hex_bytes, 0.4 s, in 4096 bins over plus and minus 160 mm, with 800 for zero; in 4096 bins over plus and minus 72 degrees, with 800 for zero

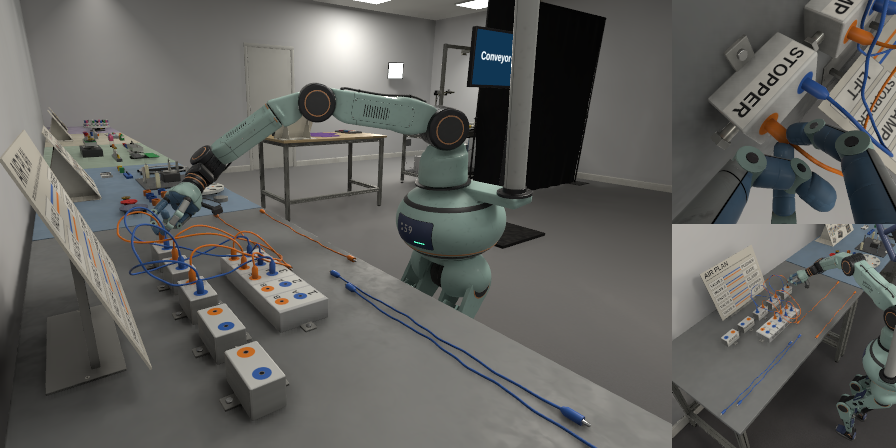R -422 318 940, -25 56 -79, -26 -82 -51, 17, tips 0 29 101, 9 6 144, -9 5 143. Base. Camera 390, 0 30 95, 100 -1 0

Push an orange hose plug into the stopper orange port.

8088577D8800800800DAA80080180E7F881B80780C810801800800800
